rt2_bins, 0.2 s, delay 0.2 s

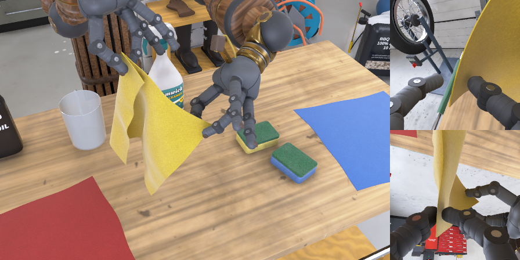R 736 -86 347, 55 18 -82, -39 92 -6, 1, tips 0 -25 145, 23 77 145, 0 -6 143, -23 78 145. L 852 -6 261, 44 -82 -37, -87 -29 -39, 25, tips 0 23 145, 23 -99 132, 0 -20 147, -23 -99 132. Camera 1283 -208 706, -66 29 -69, 40 92 0

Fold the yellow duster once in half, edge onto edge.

0 128 128 128 128 128 128 255 128 128 128 128 128 128 128 128 128 128 128 128 128 128 128 128 128 128 232 128 126 128 128 128 128 128 130 128 128 128 128
